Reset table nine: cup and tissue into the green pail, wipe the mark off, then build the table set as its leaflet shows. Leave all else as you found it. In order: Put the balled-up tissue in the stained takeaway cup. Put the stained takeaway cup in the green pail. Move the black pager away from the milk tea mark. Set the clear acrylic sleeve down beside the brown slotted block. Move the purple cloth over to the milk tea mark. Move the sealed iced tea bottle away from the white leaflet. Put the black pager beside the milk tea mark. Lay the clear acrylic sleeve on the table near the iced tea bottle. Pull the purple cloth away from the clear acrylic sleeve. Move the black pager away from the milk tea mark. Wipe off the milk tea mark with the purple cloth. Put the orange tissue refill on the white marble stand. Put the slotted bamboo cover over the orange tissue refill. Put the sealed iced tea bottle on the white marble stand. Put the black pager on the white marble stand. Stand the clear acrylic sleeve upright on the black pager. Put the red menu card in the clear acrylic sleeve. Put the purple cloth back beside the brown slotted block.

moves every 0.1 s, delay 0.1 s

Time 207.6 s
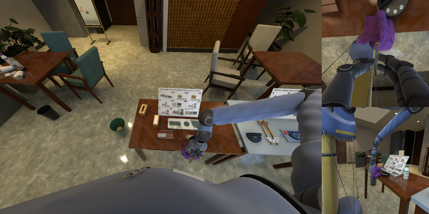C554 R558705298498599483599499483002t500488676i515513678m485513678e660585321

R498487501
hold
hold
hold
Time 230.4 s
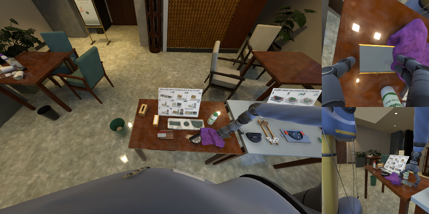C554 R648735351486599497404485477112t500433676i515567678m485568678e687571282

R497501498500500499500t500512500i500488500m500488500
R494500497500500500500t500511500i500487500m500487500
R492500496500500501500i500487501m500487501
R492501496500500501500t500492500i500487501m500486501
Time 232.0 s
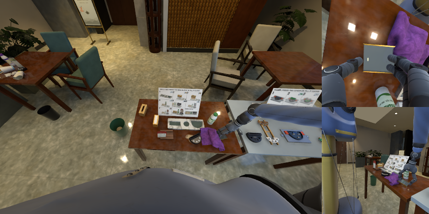C554 R643735350480598495405480477068t500453677i515544678m485543678e687572282

hold
hold
hold
R499493499t500497500i500503500m500505500
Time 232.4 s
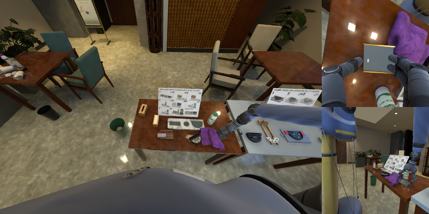C554 R643735350480598495405480476069t500453677i515545678m485545678e687572282

R500487499
R500486500i500503500m500503500
R499488500
R499492499m500499500e500497501
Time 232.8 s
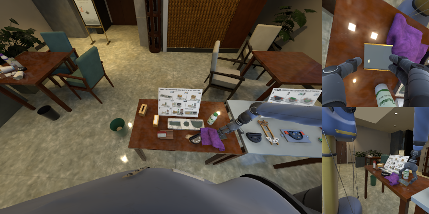C554 R644731350480598495405480476075t500451677i515547678m485549678e688570280

Re499499503
hold
hold
R500498492500495500500t500496500i500505500m500504500
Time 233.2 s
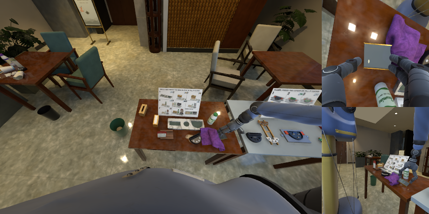C554 R644730350480598495405480476075t500450677i515548678m485549678e688569280

R500498484500489501500t500487500i500513500m500512500
R499498480500486501500t500483500i500517500m500517500
R499498479499484501500
R499498479499483501500
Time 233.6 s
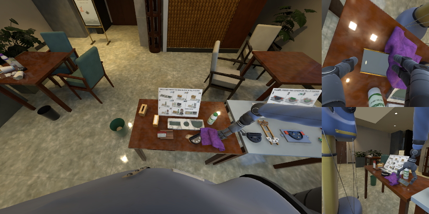C554 R644730343481598492410479461102t500437677i515561678m485561679e689568278

R499499480499484500500
R498503485501489498500e501504496
R498507491503494496500e500509497
R498510494503497495500e499509499
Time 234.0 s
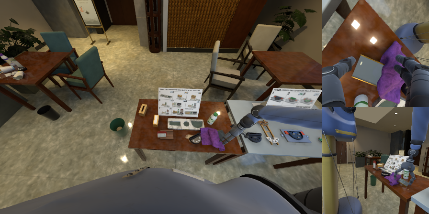C554 R644731336484598489420480444110t500433677i515565678m485565678e689567276

R499509497503499495500
R498508498503500495500
R498507499503500496500
hold
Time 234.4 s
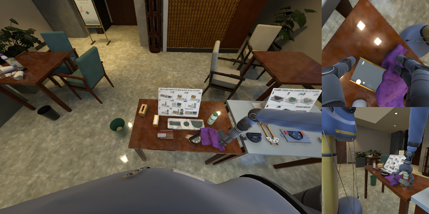C554 R644735335491599492420488441110t500433677i515565678m485566678e689570276

R499500499501500499500
hold
hold
R499500499501500498500
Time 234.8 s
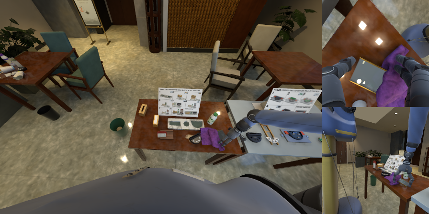C554 R644736335492600494420490441110t500433677i515565678m485566678e689571276

R498502499502500497500m500499500
R498502499503500497500
R499501499
R499500499501500498500
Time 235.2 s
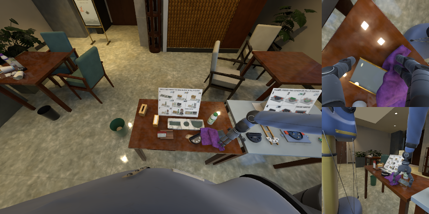C554 R644737335496600497419494441110t500433677i515565678m485566678e689571276

hold
Rm500499500
hold
R498500499t500504500i500496500m500496500
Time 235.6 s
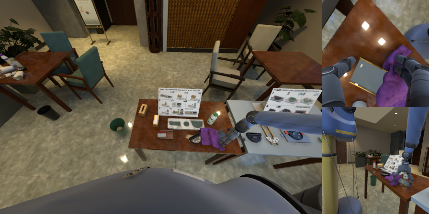C554 R644737335496600497419495441110t500433677i515565678m485566678e689572276

R496501498501498499500t500512499i500488500m500487500
R494502498501496499500
R492501498500495500500t500508500i500488500m500487501
R492500498500494500500t500493500i500488500m500487501
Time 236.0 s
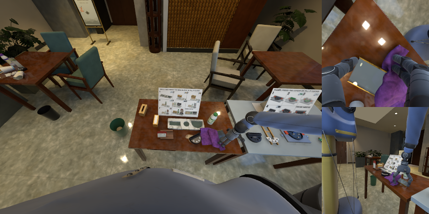C554 R642738335496600497422495438092t500442676i515555678m485558677e689572276

R492500498500493499500i500490500m500487500
R492500498500492499500t500504500i500497500m500496500
R492500498500491500500t500510500i500498500m500497500
R492500498500492500500t500512500i500498500m500498500
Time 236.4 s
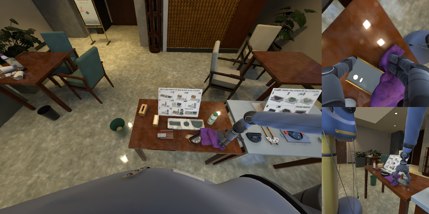C554 R640738334496600496428495431089t500435676i515546678m485547678e688572278

R494500498500495500500t500509500i500497500m500497500
Rt500507500i500497500m500496500
R498500498500499500500t500507500i500497500m500495500
hold
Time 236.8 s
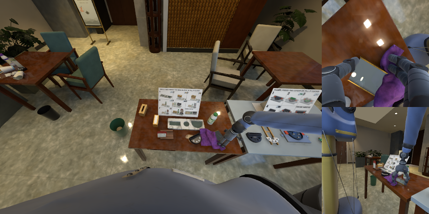C554 R638738334496600496433494426079t500444676i515544678m485547678e688572279

Rt500506500i500497500m500495500
R499500499t500506500i500497500m500495500
Rt500506500
Rt500506500i500497499m500495500
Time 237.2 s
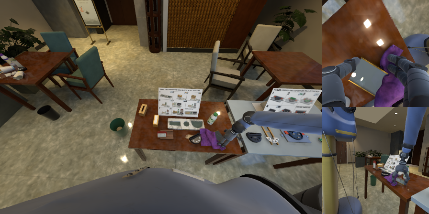C554 R638738334496600496434494425075t500446677i515542678m485546678e688572279

Rt500506500m500495500
Rm500494500
Rt500506500i500498500
hold
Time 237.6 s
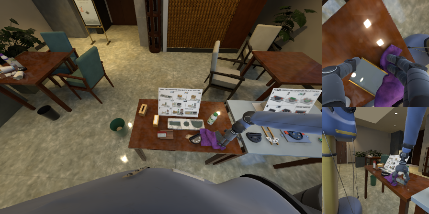C554 R638738334496600496434494425072t500448677i515540677m485545678e688572279

Rt500506500i500498500m500495500
Ri500498500m500495500
Ri500498500m500495500
Rt500505499i500497500m500495499
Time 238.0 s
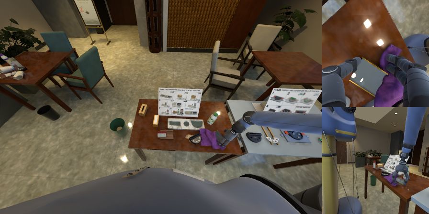C554 R638738334496600496434494425069t500450677i515539677m485543678e688572279

Rt500506499m500495499
R496500498502496498500m500495500
R493499497503492497500t500505500i500498500m500495500
R492499496502489498500t500505500i500498500m500495500e500507496
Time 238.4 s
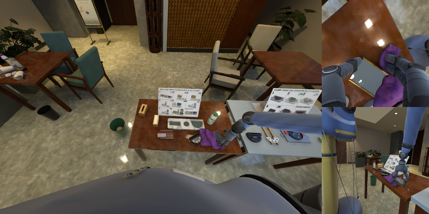C554 R638738334497600497436496424065t500452676i515537677m485541677e688572279

R492500496501488499500t500505500i500498500m500496500
R492500496500487500500t500506500i500497500m500496500
R493500497500486500500t500507499i500497500m500495500
R495500498500491500500t500508499i500497500m500495500
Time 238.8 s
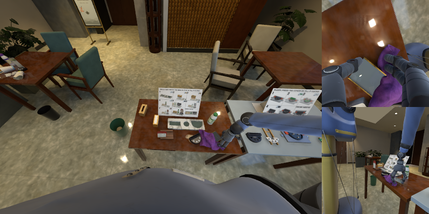C554 R635738333499600498452498412058t500455676i515533677m485537677e688574278

Rt500508499i500496500m500494500
Rt500509499i500496499m500493499
Rt500510499i500495499m500492499
Rt500511499i500495500m500491499
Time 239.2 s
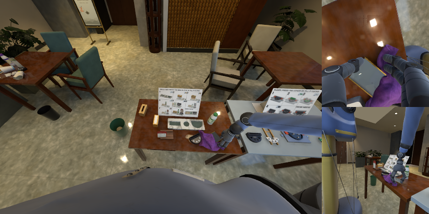C554 R634738333499600498456498410051t500458676i515529677m485535678e688574278

Rt500511499i500495500m500491499
Rt500511498i500495499m500490498
Rt500512498i500494499m500489498
Rt500512497i500494499m500488498
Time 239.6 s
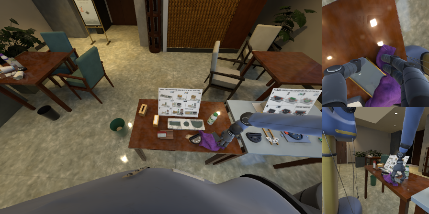C554 R634738333499600498457498410041t500464676i515524676m485531677e688574278

Rt500512498i500494499m500488498
Rt500513497i500495499m500487498
Rt500501502i500511503m500501501
Rt500501501i500515503m500502501
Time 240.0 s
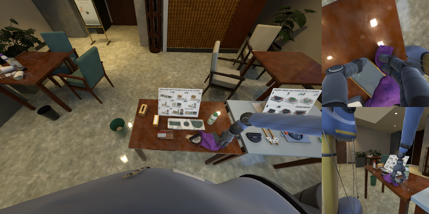C554 R634738333499600499457498410033t500468675i515518675m485529677e688574278

Ri500514503
Rt500501501i500509501m500501500
Ri500506501
Rm500499500
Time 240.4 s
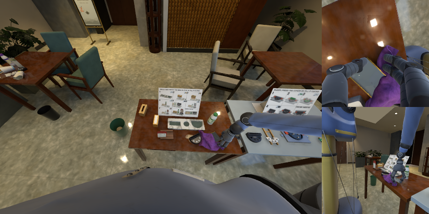C554 R634738333499600499457499410042t500468677i515532678m485532678e688574278

hold
Rt500501500i500501500
Rm500497499
Ri500499500
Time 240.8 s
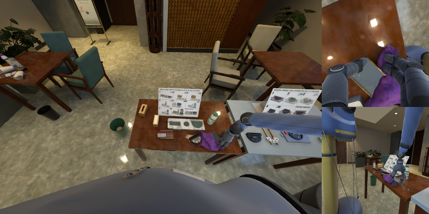C554 R634738333499600499457499410042t500468677i515534678m485533678e688574278

Rm500496499
Ri500499500
Ri500499500
Ri500499500m500496500
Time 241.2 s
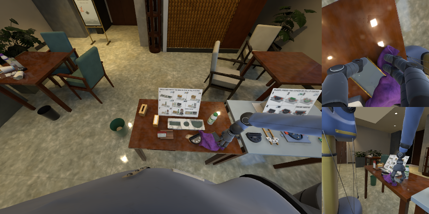C554 R634738333499600499457499410042t500468677i515532678m485532678e688574278

Ri500498500m500495500
hold
hold
Ri500499500m500495499
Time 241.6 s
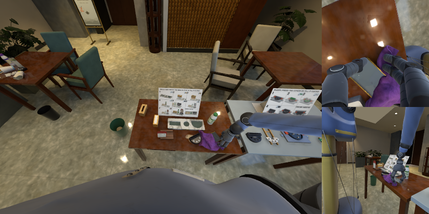C554 R634738333499600499457499410041t500468677i515531678m485531679e688574278

Rt500502500
hold
hold
hold
